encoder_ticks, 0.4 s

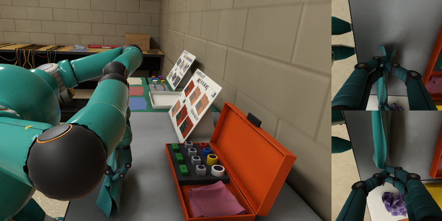R joints 116 81 -63 139 109 -92 88, 348 -177 124, -1 0 -100, 100 -1 -1, 0, tips 0 -6 145, 12 6 147, -12 2 145. L joints 132 45 -76 122 -73 86 105, 347 -4 123, 0 0 -100, 100 -1 0, 0, tips 0 4 143, 12 -3 146, -12 4 143. Torso joints 334. Base. Camera 377 -771 518, 16 93 -34, 99 -15 5
3370,2964,1327,3633,3285,1007,3045,0,0,-6,145,12,6,147,-12,2,145,3554,2556,1180,3432,1212,3025,3247,0,0,4,143,12,-3,146,-12,4,143,334,0,0,2048

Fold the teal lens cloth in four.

3429,2919,1316,3643,3324,1008,3113,0,0,13,133,12,-11,138,-12,-11,138,3577,2605,1191,3488,1251,3023,3260,1,0,-13,134,12,11,139,-12,14,138,335,0,0,2048
